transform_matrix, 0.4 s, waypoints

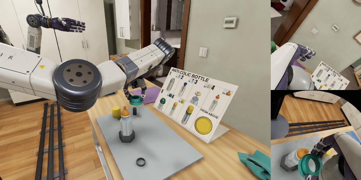R 588 -182 245, 1 0 -100, -64 77 -1, 41, tips 15 17 125, 24 73 125, 6 74 125, -10 41 57, -22 42 51. L 447 274 544, 53 -82 -22, -84 -54 0, 96, tips 15 12 123, 21 -106 124, 4 -106 125, -13 -107 122, -28 -104 102. Base. Camera 341 -683 525, 41 82 -40, 89 -46 -3
right matrix: -0.767 -0.642 0.009 0.588 -0.642 0.767 -0.004 -0.182 -0.004 -0.009 -1.000 0.245; gripper: 0.041; thumb: 0.015 0.017 0.125; index: 0.024 0.073 0.125; middle: 0.006 0.074 0.125; ring: -0.010 0.041 0.057; little: -0.022 0.042 0.051
left matrix: 0.115 -0.841 0.528 0.447 -0.184 -0.541 -0.821 0.274 0.976 -0.002 -0.217 0.544; gripper: 0.096; thumb: 0.015 0.012 0.123; index: 0.021 -0.106 0.124; middle: 0.004 -0.106 0.125; ring: -0.013 -0.107 0.122; little: -0.028 -0.104 0.102
base: 0.000 0.000 0.000

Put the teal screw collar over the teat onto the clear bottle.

right matrix: -0.362 -0.932 0.001 0.548 -0.932 0.362 -0.001 -0.151 0.000 -0.001 -1.000 0.225; gripper: 0.026; thumb: 0.016 0.038 0.121; index: 0.023 0.061 0.124; middle: 0.005 0.062 0.122; ring: -0.010 0.042 0.056
left matrix: 0.115 -0.841 0.528 0.447 -0.184 -0.540 -0.821 0.274 0.976 -0.002 -0.217 0.543
base: 0.000 -0.001 0.000
